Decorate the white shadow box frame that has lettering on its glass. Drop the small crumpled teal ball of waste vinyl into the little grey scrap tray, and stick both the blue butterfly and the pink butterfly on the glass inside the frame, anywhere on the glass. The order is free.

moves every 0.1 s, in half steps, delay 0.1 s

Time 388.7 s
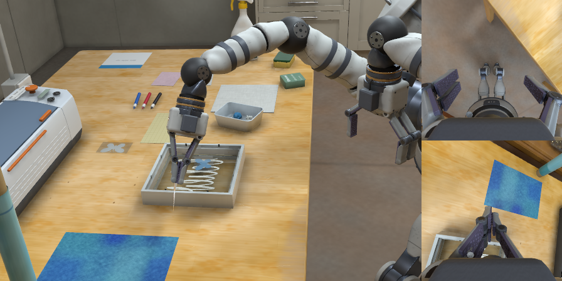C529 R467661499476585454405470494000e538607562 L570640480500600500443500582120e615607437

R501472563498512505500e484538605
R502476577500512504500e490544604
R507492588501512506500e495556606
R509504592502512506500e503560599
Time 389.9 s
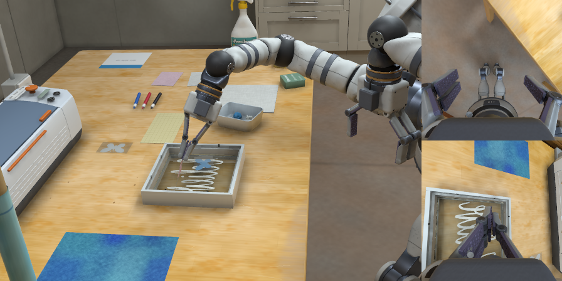C529 R469668533457581461410460516000e537632606 L570640480500600500443500582120e615607437

hold
hold
hold
R502512499501500497500
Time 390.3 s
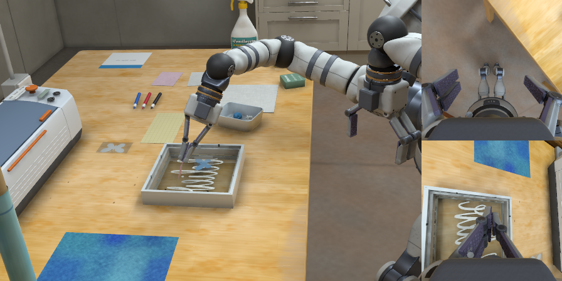C529 R469668533456581462410459516000e537633606 L570640480500600500443500582120e615607437

R504522498500500496500
R510522498499500492500e496514500
R516516497497500488500e496516500
R520516496497500484500e496512500
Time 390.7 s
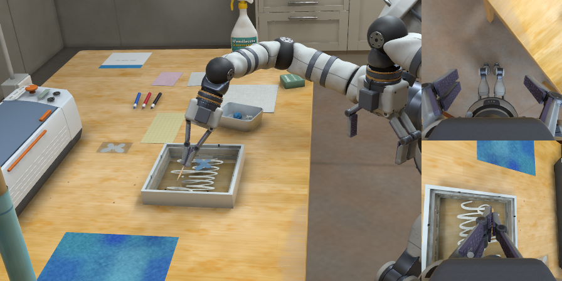C529 R470672533460583461409463517000e537634606 L570640480500600500443500582120e615607437

R520516496497500484500e495508498
R520520496497500482500e497508497
R518524497497500482500e497510497
R514522498497500482500
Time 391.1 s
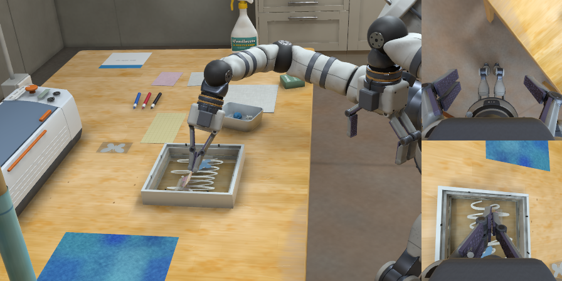C529 R474676532470586460405475517000e536636605 L570640480500600500443500582120e615607437

R510520498497500484500
R506524499497500484500
R504522500498500486500
R503522501497500488500
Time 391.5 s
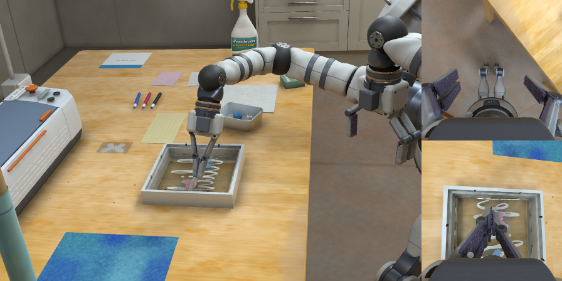C529 R476680532480588458403487518000e535637604 L570640480500600500443500582120e615607437

R503518501498500490500
R503514501499500492500
R500510500
R500506500499500498500
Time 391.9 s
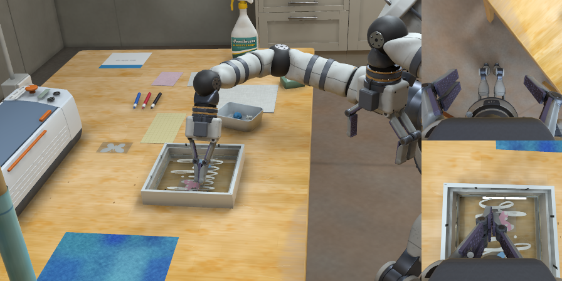C529 R477684532486589457402493518000e534638603 L570640480500600500443500582120e615607437

hold
hold
R500500500500500500514
hold
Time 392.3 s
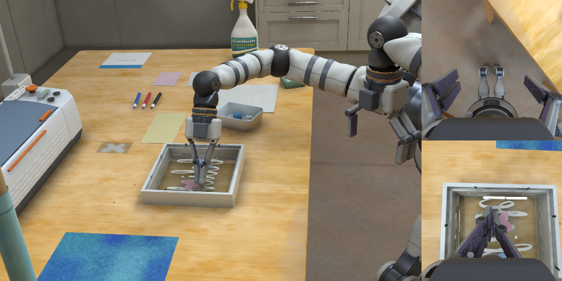C529 R477684532486589456402494518000e534638603 L570640480500600500443500582120e615607437

hold
hold
hold
hold
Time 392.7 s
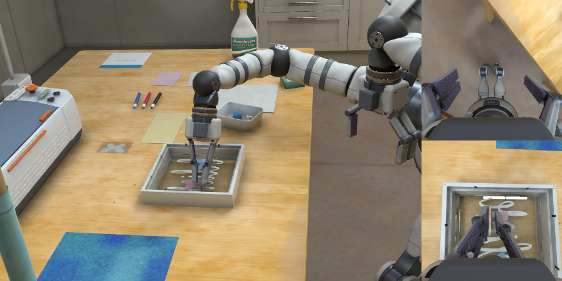C529 R477684532486589456402494518020e534638603 L570640480500600500443500582120e615607437

R500500500500500500525
R498496501
R498494501500500500540
R498492501500500500527
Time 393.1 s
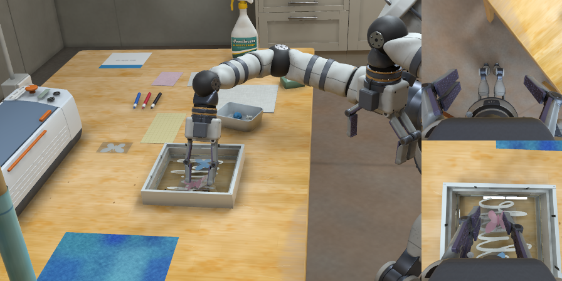C529 R476684532486589456402494518049e534638603 L570640480500600500443500582120e615607437

R500494500
hold
hold
hold
R504496500514500496460
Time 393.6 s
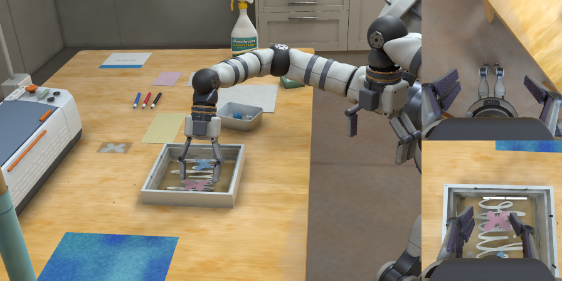C529 R476683532486589456402494518072e534638603 L570640480500600500443500582120e615607437

R509492501525500492460
R514496498533502490460
R517506499533502490500
R513512501533502490500
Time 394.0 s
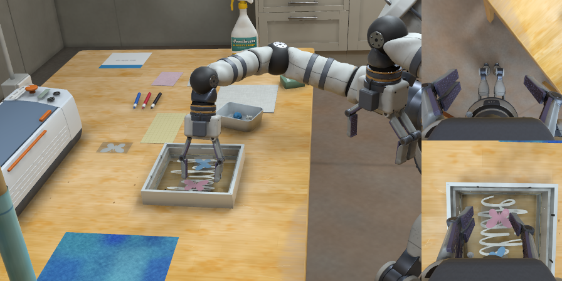C529 R478682532491595469402496518072e532634597 L570640480500600500443500582120e615607437

R508514503533502490460
R503514503533500490460
R501510502530500489500
R500510500519500494500
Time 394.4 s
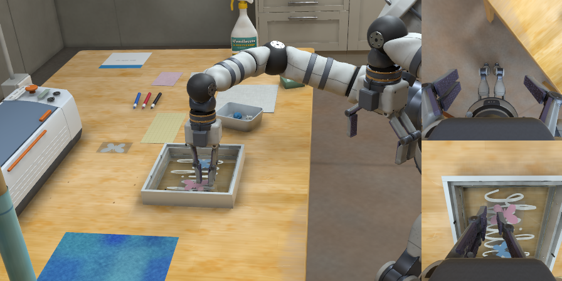C529 R480684533497600491402499518012e529630586 L570640480500600500443500582120e615607437

R499512498508500499500
R499516498
R500520500
hold
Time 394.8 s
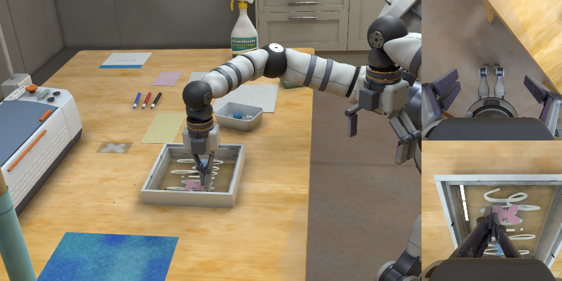C529 R480687533500600500402500518000e527629580 L570640480500600500443500582120e615607437

hold
R501500502
R497492503
R475490506
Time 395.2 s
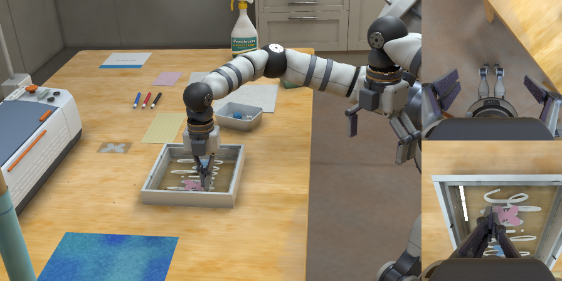C529 R480687533500600500402500518000e527630581 L570640480500600500443500582120e615607437

R455494506
R462508503
R484516503e493516490
R497512503
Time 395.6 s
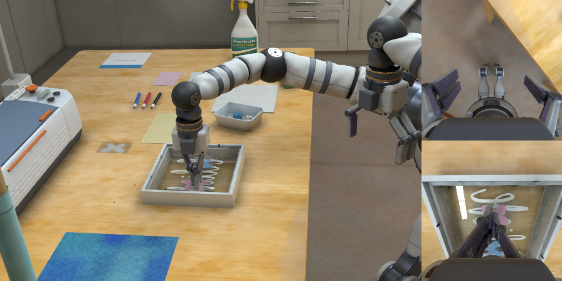C529 R473687534501600500402501518000e526630576 L569640480500600500443500582120e615607437

R499506503
R499498503
R494490502
R472488505
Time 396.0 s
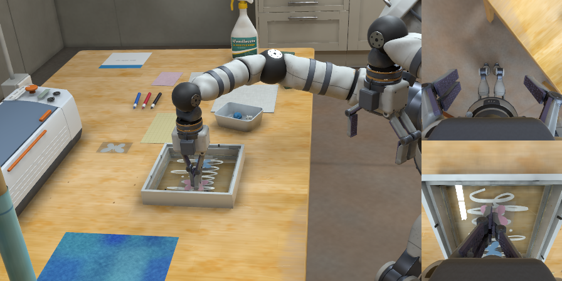C529 R473687534500600500402500518000e526632576 L570640480500600500443500582120e615608437

R452496510
R460510508
R482520503
R498514501
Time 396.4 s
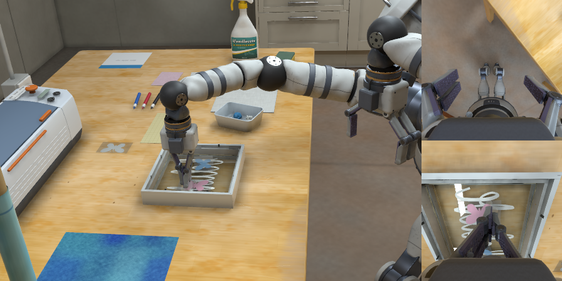C529 R466687536501600500402501518000e525633569 L569640480500600500443500582120e615608437

hold
hold
hold
R499484503
R500458504502500499540
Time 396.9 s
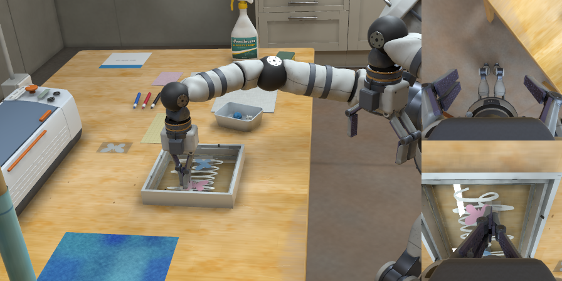C529 R466687536500600500402500518000e525633569 L570640480500600500443500582120e615608437

R504426505500500500500
R510408509
R520400517
R531400526
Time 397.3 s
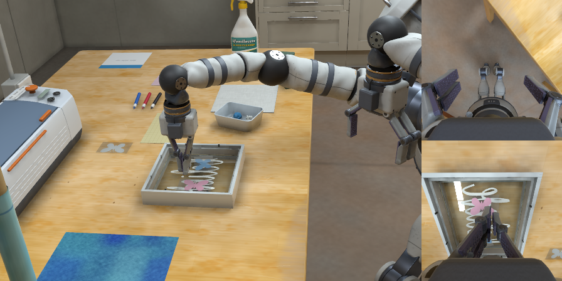C529 R467675537500600500402500518011e527628567 L570640480500600500443500582120e615608437

R538408534e517460536
R543418536e519466544
R542444539e517476551
R539466536e515488550
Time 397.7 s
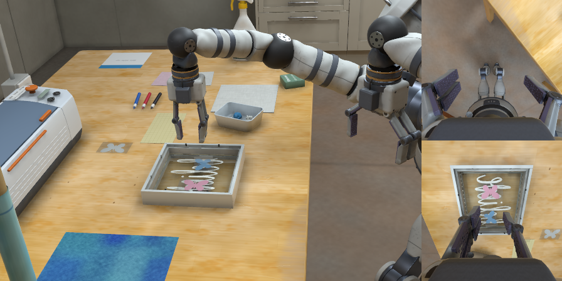C529 R474655543499600500402499518046e530619574 L570640480500600500443500582120e615607437

R525486524e508496534
hold
hold
hold
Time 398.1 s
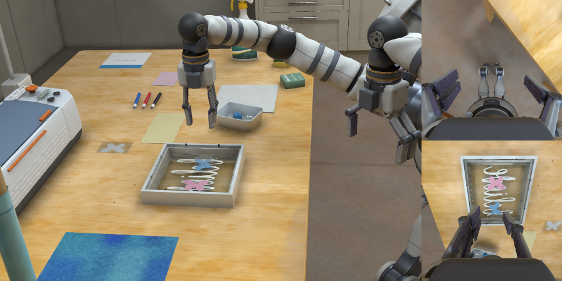C529 R480651548499600500402499518046e533618582 L570640481500600500443500582120e615607437

hold
hold
R500500500
hold
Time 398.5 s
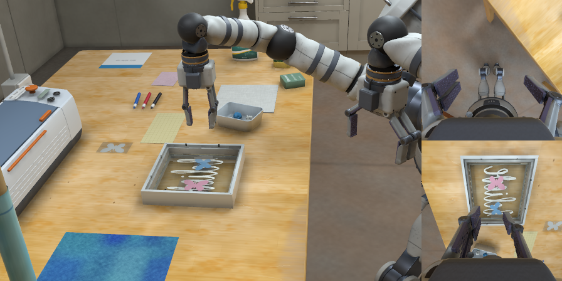C529 R480651548500600500402500518046e533618582 L570640480500600500443500582120e615607437

hold
hold
hold
hold
